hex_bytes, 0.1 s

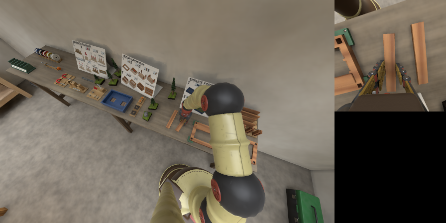R 139 904 393, 0 100 0, -81 0 59, 33. Base. Camera 928, 0 88 48, 100 0 0

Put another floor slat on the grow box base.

7F67F879F800800800FFC800800800
